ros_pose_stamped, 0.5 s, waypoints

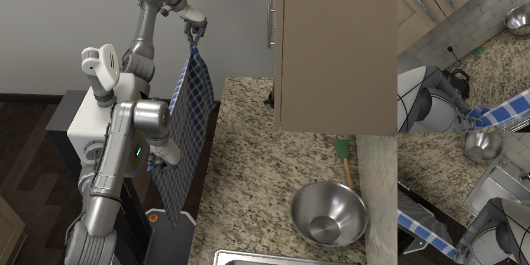R 282 -238 471, -64 1 -77, 77 -1 -64, 0, tips 17 40 135, 18 56 136, 7 48 68, -11 46 60. L 288 357 472, -17 -1 -99, -98 -7 17, 0, tips 17 -41 136, 22 -55 136, 7 -48 68, -11 -47 60. Camera 660 -923 1409, -21 64 -74, 98 18 -13
right_pose: {position: {x: 0.2817, y: -0.2379, z: 0.4705}, orientation: {x: -0.669, y: -0.660, z: 0.239, w: 0.244}}
right_gripper: {position: 0.0000}
right_thumb: {thumb_x: 0.0166, thumb_y: 0.0396, thumb_z: 0.1353}
right_index: {index_x: 0.0180, index_y: 0.0556, index_z: 0.1357}
right_middle: {middle_x: 0.0069, middle_y: 0.0483, middle_z: 0.0680}
right_ring: {ring_x: -0.0108, ring_y: 0.0462, ring_z: 0.0603}
left_pose: {position: {x: 0.2880, y: 0.3574, z: 0.4717}, orientation: {x: 0.731, y: -0.677, z: -0.058, w: 0.063}}
left_gripper: {position: 0.0000}
left_thumb: {thumb_x: 0.0168, thumb_y: -0.0407, thumb_z: 0.1357}
left_index: {index_x: 0.0223, index_y: -0.0545, index_z: 0.1357}
left_middle: {middle_x: 0.0067, middle_y: -0.0483, middle_z: 0.0680}
left_ring: {ring_x: -0.0107, ring_y: -0.0471, ring_z: 0.0599}

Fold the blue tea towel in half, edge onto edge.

right_pose: {position: {x: 0.2908, y: -0.2385, z: 0.4461}, orientation: {x: -0.669, y: -0.660, z: 0.239, w: 0.244}}
right_thumb: {thumb_x: 0.0186, thumb_y: 0.0582, thumb_z: 0.1292}
right_index: {index_x: 0.0213, index_y: 0.0376, index_z: 0.1284}
right_ring: {ring_x: -0.0107, ring_y: 0.0463, ring_z: 0.0602}
left_pose: {position: {x: 0.2977, y: 0.3581, z: 0.4471}, orientation: {x: 0.730, y: -0.678, z: -0.058, w: 0.063}}
left_thumb: {thumb_x: 0.0187, thumb_y: -0.0601, thumb_z: 0.1289}
left_index: {index_x: 0.0209, index_y: -0.0373, index_z: 0.1286}
left_middle: {middle_x: 0.0066, middle_y: -0.0476, middle_z: 0.0687}
left_ring: {ring_x: -0.0106, ring_y: -0.0462, ring_z: 0.0608}
